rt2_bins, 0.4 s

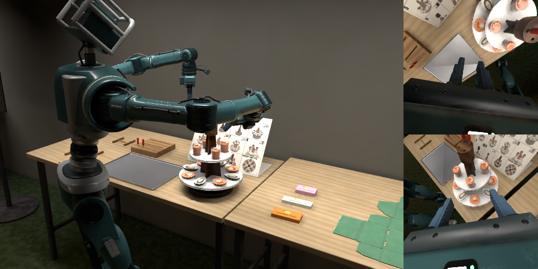R 520 -200 1108, 0 76 -65, 100 0 0, 75. L 490 168 1137, 1 1 -100, -36 -93 -1, 26. Base. Camera -198 -1381 1543, 41 85 -32, 90 -44 0

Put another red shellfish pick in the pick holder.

0 128 128 128 128 128 128 81 110 190 103 127 129 140 195 128 128 128
